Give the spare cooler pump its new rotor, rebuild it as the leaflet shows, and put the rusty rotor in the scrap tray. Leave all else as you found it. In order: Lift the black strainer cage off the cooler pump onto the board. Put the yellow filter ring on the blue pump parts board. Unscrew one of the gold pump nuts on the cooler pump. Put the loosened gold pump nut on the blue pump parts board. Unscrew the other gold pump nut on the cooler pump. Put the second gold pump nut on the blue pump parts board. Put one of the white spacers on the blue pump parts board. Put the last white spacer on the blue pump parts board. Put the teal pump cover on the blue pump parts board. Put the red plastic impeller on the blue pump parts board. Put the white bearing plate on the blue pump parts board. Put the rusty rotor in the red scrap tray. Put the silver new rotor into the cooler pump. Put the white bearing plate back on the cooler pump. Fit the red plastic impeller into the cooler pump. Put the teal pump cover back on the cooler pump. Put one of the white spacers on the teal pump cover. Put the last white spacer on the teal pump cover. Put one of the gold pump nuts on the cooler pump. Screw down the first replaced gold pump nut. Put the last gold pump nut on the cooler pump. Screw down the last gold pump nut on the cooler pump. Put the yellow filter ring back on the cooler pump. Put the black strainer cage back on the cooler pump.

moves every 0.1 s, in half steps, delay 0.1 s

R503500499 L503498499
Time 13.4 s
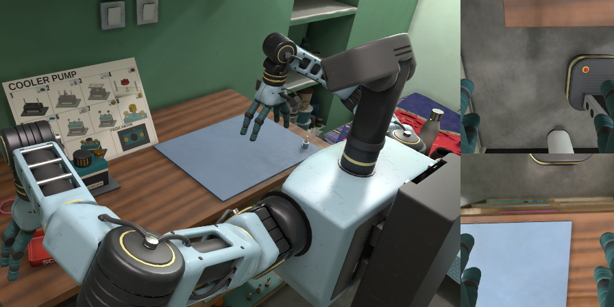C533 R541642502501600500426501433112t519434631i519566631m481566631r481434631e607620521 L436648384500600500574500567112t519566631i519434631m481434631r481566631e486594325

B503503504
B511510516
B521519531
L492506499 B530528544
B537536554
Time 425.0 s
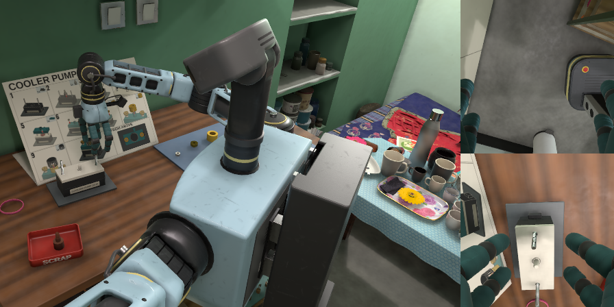C533 R428667503499600501556502417052t518466631i519534631m481535631r481465631e499627513 L401648327500600500544500590112t519566631i519434631m481434631r481566631e470593291

R644502589499518497500t500507500i500491499m500491499r500509499
R646506590499520497500t500500501i500500501m500500501r500501500
R643510593499520497500t500504500i500493499m500493499r500507499
R643514593499520497500t500499500i500502500m500501500r500499500
R642516595499522497500i500502500m500501500
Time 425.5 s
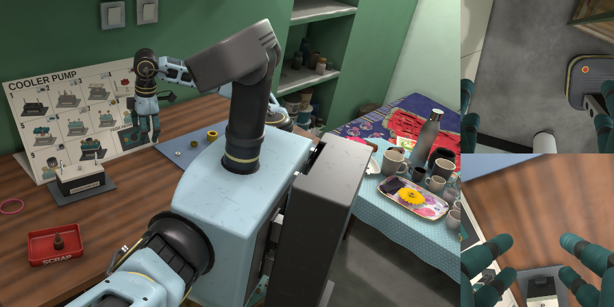C533 R459668523499600501544502410040t518471631i519527631m481528631r481472630e531628525 L401648327500600500544500590112t519566631i519434631m481434631r481566631e470593291

R643516593499522497500
R643516593501522498500
R642516591501522498500
R642514591501522498500
R639514592501522498500
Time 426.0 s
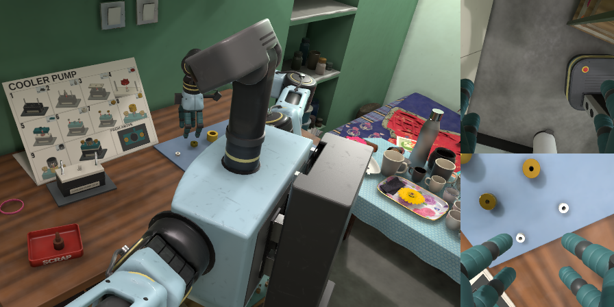C533 R490672543499600501529501404044t518470631i519530631m481530631r481471631e561622522 L401648327500600500544500590112t519566631i519434631m481434631r481566631e469593291

R638518591501522498500e573476462
R631526587501524498500e556482467
R610548573501518498500e538490475
R586570556503512499500e522494486
R554578532
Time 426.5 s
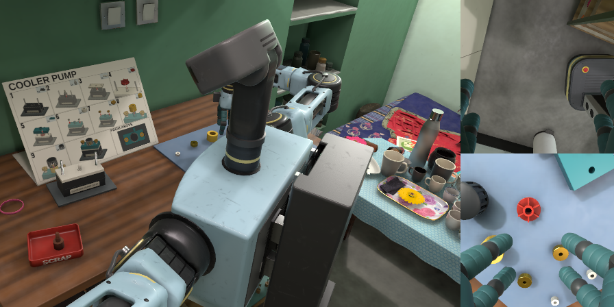C533 R518679562500600500513500401044t518470631i519530631m481530631r481470631e577617514 L401648327500600500544500590112t519566631i519434631m481434631r481566631e469593291

R526570516
R509546503
hold
hold
hold
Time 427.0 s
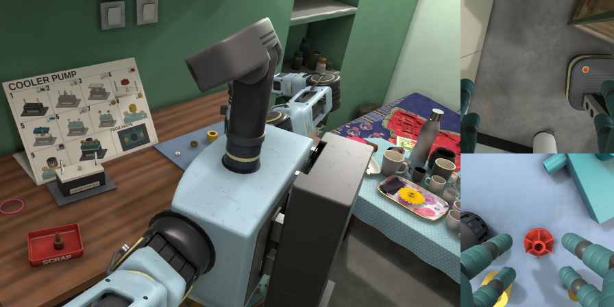C533 R523690565500600501511501401044t518470631i519530631m481530631r481470631e577617514 L401648327500600500544500590112t519566631i519434631m481434631r481566631e469593291

hold
hold
hold
R499498497
hold
R499498497
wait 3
R501510496t500501500i500498500m500498500r500502500
